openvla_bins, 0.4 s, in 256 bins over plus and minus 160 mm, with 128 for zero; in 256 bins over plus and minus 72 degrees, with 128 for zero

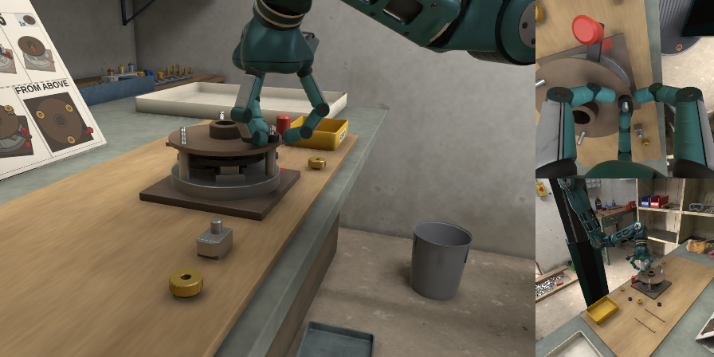R 4 -47 584, -2 94 33, 43 31 -85, 30, tips 0 -24 136, 20 12 136, -20 12 136. Base. Camera 237, 2 -94 -34

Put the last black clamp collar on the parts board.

128 128 128 128 128 128 34 128 133 128 125 126 128 131 126 128 128 128 128
